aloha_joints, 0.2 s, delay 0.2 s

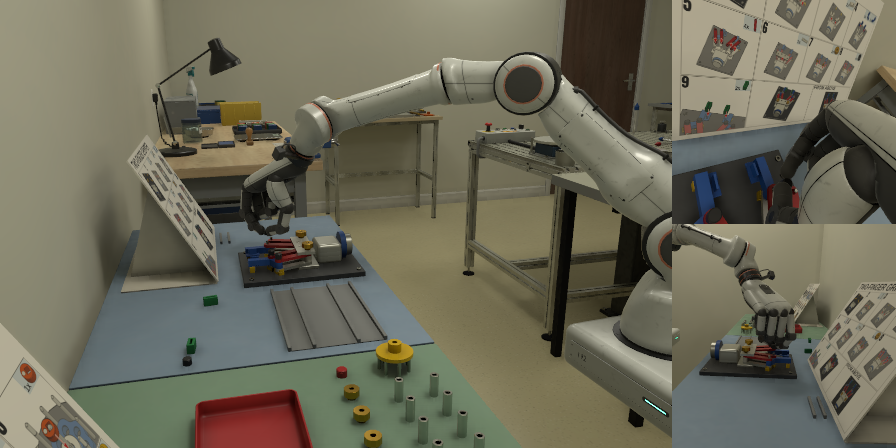R joints 44 40 66 -16 43 0, 647 -543 884, 3 3 -100, 62 -78 -1, 0, tips 25 52 154, 26 81 156, 9 64 89, -15 61 79, -31 59 72. Torso joints 387. Base. Camera 853 691 1264, -28 -92 -28, -96 29 -2
[0.764, 0.700, 1.151, -0.279, 0.757, 0.004, 0.00, 0.025, 0.052, 0.154, 0.026, 0.081, 0.156, 0.009, 0.064, 0.089, -0.015, 0.061, 0.079, -0.031, 0.059, 0.072, 0.387, 0.000, 0.000, 0.000]

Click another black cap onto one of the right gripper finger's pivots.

[0.796, 0.726, 1.123, -0.299, 0.758, 0.033, 0.00, 0.025, 0.058, 0.151, 0.027, 0.074, 0.153, 0.009, 0.063, 0.089, -0.015, 0.062, 0.079, -0.030, 0.058, 0.073, 0.387, 0.000, 0.000, 0.000]
